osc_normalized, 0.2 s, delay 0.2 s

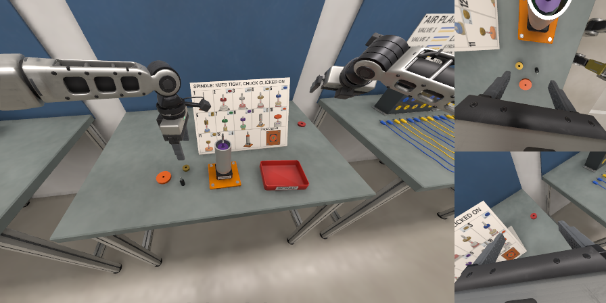R 616 -349 286, 73 -23 -64, -30 -96 0, 110. L 470 141 172, 1 0 -100, -100 -2 -1, 78. Base. Head 0 46. Camera 121 0 509, 70 0 -72, 0 -100 0

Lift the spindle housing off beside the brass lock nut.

[0.000, 0.000, 0.000, 0.000, 0.000, 0.000, -1.00, 0.016, -0.231, 0.156, 0.002, 0.001, -0.195, -0.42, 0.000, 0.000, 0.000, 0.000, 0.000]
